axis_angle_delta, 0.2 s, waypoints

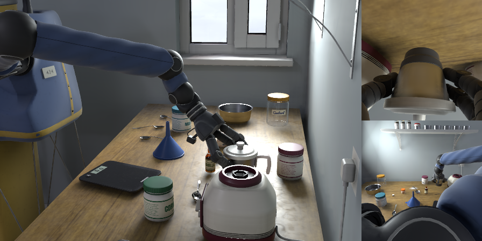R 964 -353 98, 69 -13 -71, 18 98 0, 72, tips 0 -50 176, 15 44 178, -15 46 178. Base. Camera 1187 -1564 618, -30 91 -30, 95 31 -2

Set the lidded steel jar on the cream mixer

position: 0.0 0.0 0.1; rotation: -0.51 -0.79 -0.34 0.2; gripper: 5.8; thumb: 0.0 3.2 -0.7; index: 0.0 -2.5 -0.5; middle: 0.0 -2.5 -0.5
base: 0.0 0.0 0.0
